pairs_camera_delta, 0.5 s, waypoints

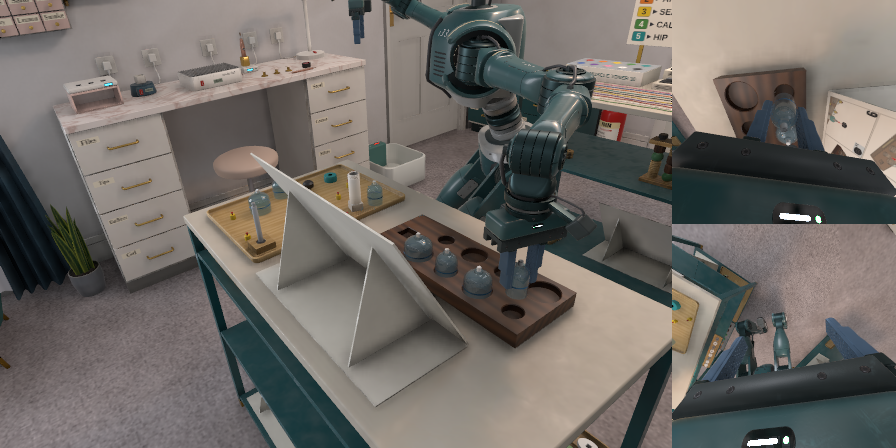R 80 -639 1530, 9 86 50, 16 -51 85, 110. L 290 84 710, 9 86 50, -96 21 -19, 33. Base. Camera 558, -9 -86 -50

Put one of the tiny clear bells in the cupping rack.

R: position x=+0 y=+0 z=+0 | L: position x=+4 y=+19 z=+11 rotation rx=-0.2 ry=+0.1 rz=+0.1 grip=-11 | base forward=+0 left=+0 turn_left=+0.0
